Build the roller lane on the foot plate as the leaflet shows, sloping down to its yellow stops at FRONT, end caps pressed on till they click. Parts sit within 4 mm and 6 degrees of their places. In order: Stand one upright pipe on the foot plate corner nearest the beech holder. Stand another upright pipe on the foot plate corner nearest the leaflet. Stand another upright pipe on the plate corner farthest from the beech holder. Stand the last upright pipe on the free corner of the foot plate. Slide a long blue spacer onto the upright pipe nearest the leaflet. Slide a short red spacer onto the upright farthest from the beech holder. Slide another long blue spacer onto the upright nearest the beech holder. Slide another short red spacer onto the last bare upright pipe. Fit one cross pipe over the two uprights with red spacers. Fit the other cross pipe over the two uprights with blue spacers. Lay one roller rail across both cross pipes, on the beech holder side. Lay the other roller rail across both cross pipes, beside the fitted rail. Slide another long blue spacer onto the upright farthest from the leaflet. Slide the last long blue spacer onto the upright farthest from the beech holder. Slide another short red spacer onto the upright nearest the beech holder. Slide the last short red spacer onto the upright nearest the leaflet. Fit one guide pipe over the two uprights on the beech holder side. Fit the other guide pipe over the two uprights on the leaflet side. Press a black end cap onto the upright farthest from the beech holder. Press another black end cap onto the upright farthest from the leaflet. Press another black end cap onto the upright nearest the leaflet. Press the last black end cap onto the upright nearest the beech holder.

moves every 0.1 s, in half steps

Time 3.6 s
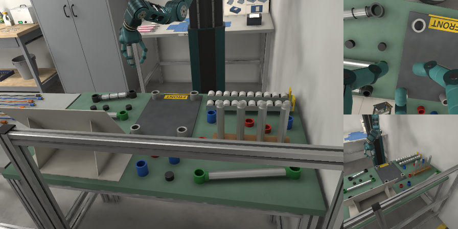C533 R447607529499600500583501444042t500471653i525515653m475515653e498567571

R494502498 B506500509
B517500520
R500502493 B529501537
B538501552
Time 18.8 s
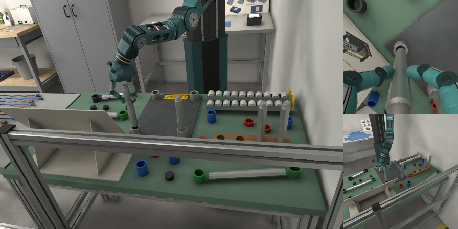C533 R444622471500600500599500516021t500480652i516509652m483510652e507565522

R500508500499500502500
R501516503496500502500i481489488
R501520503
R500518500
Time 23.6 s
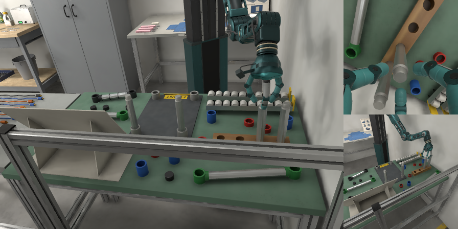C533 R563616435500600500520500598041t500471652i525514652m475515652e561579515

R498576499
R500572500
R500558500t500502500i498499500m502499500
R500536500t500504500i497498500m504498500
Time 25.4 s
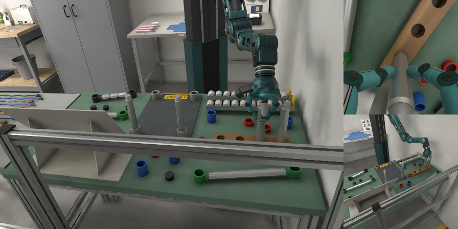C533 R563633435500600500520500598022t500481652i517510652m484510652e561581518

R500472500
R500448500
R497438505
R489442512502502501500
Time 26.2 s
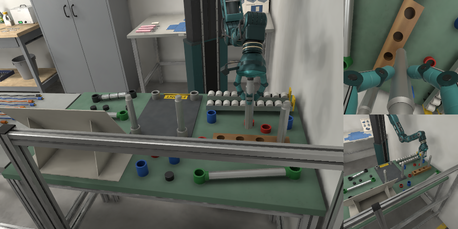C533 R552617446500600499531501595022t500481652i517510652m484510652e556586523

R409494590502530501500
R409496590502530501500
R411498589502532501500
R410500591502534501500
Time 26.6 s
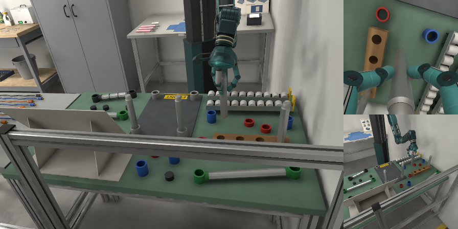C533 R533615464500600499551501586022t500481652i517510652m484510652e550593535

R412500592503534499500
R411500594503534499500
R412500592502536501500
R413502593502538501500
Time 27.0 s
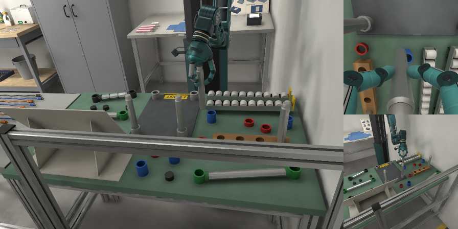C533 R514615484500600499571500570022t500481652i517510652m484510652e545597546

R415504594502538501500
R415504594502538501500
R415504594502540501500
R417506596502542501500i481488488m519489489
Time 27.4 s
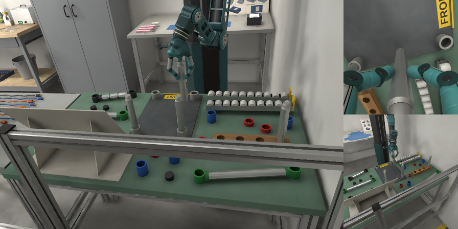C533 R498616501500600499586500551022t500481652i517510652m484510652e541599554

R418508597502542501500
R418510597502542501500
R420510598502542501500
R421512596502542501500
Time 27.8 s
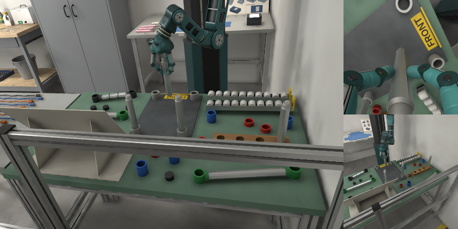C533 R479618524501600499598499518021t500481652i517510651m483510652e538600560

R425512591502538501500
R432512584502534501500
R447512566502526501500
R464510545502518501500
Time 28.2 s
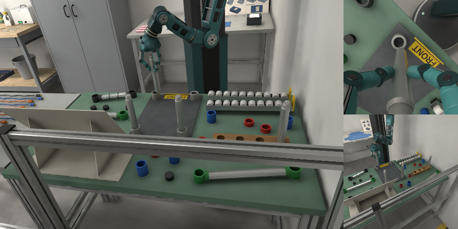C533 R466620540501600499600499496021t500481652i517510651m483510652e532599564

R480504522
R493500507501504503500
hold
R503500499502500501500
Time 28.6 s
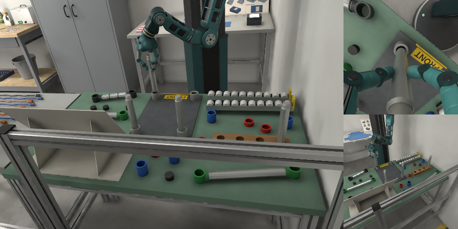C533 R462622544500600500599500489021t500481652i517510651m483510652e531599564

hold
R500500500
R501508498502500501500
R501516498i481488489
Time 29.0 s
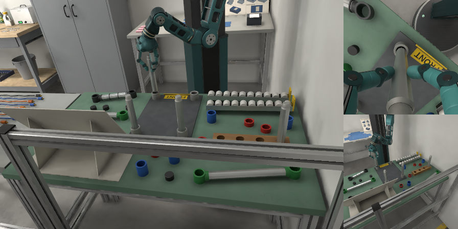C533 R462622544500600501599501489021t500481652i517510651m483510652e532599564

R501520498502500501500
R500518500i481488489
R500524500i481488489
R500530500i481488489
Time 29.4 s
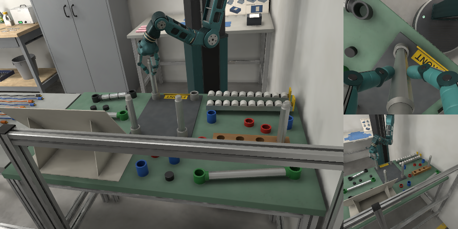C533 R462627544499600501599501489021t500481652i517510651m483510652e534600565

R502534501i481488489
R502532501i481488489
R500522500i481488489
Ri481487488
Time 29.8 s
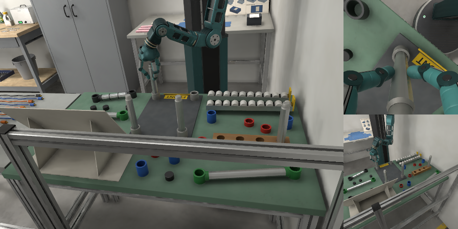C533 R462633544499600501599501489021t500481652i517510651m484510652e536600566

Ri481487488
Ri481487488
Rt500512494i486490492m514491492
R500502500t500504498i495497498m505497498
R502500501t500499500i501500500m499500500
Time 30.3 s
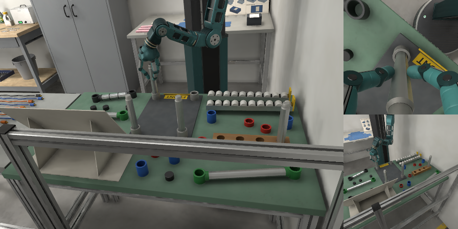C533 R462633544499600501599501489022t500481652i517510651m483510652e536600566

Rt500499500
R500496500t500498500i501501500m499501500
R500472500t500498500i502501500m498501500
R500444500t500494500i505503500m495503500
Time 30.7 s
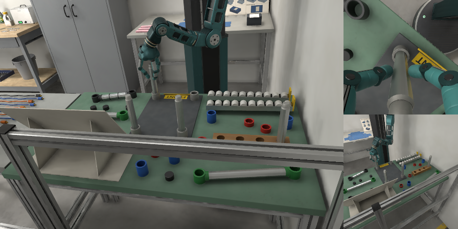C533 R462631544499600501599501489027t500478652i519511652m481511652e536600566

R500420500i505503500m495503500
R501410498
R503420495500498500500t500498500
R512440486501494498500t500498500i502501500m498501500
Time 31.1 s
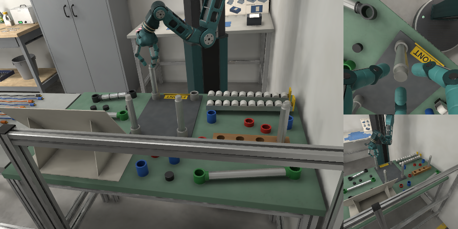C533 R463614544498600501599502490038t500473652i524514652m477514652e528597562

R533464462501486498500
R555480438500478500500
R575494420498470499500
R584500410499464497500
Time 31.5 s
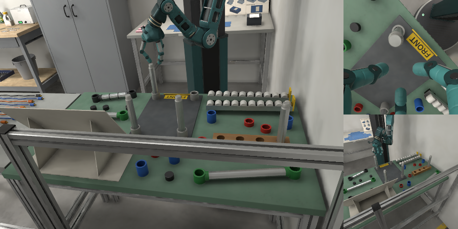C533 R471608535498600501600502502041t500471652i525515652m475514652e531598558

R587504407499460497500
R587508407498460499500
R585508406498460499500
R587508407498460499500
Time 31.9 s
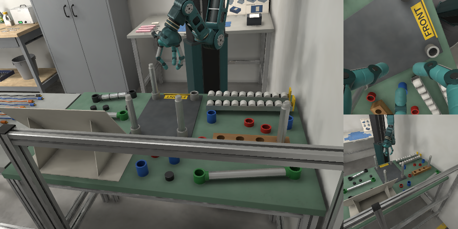C533 R491609513498600501594501534041t500471652i525515652m475514652e539599554

R588506408499460497500
R590506409499460497500
R590504409498462499500
R590502409498462499500
